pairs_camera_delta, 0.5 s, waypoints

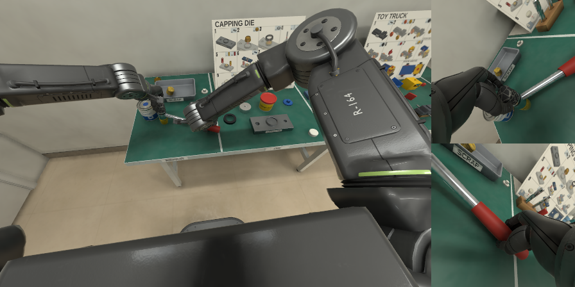R -39 -61 615, 0 54 84, 23 -82 53, 0, tips 13 32 103, 20 46 104, 5 44 104, -9 36 46, -18 35 42. L -219 -146 567, -12 50 86, -15 85 -51, 17, tips 11 -19 104, 13 -60 105, 6 -38 53, -8 -35 47, -18 -35 43. Base. Camera 494, 0 -55 -84

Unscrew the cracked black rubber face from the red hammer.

R: position x=+0 y=-1 z=-1 rotation rx=+0.0 ry=-0.2 rz=+0.0 grip=+1 thumb thumb_x=+0 thumb_y=+10 thumb_z=-3 index index_x=-2 index_y=-8 index_z=-2 middle middle_x=+0 middle_y=-3 middle_z=-2 ring ring_x=+0 ring_y=+0 ring_z=+0 little little_x=+0 little_y=+0 little_z=+0 | L: position x=+1 y=+0 z=+1 rotation rx=+1.1 ry=-2.2 rz=-3.6 grip=-5 thumb thumb_x=+1 thumb_y=-2 thumb_z=-1 index index_x=+0 index_y=+1 index_z=+0 middle middle_x=+0 middle_y=+0 middle_z=+0 ring ring_x=-1 ring_y=-1 ring_z=-1 little little_x=+0 little_y=+0 little_z=+0 | base forward=+0 left=+0 turn_left=+0.0
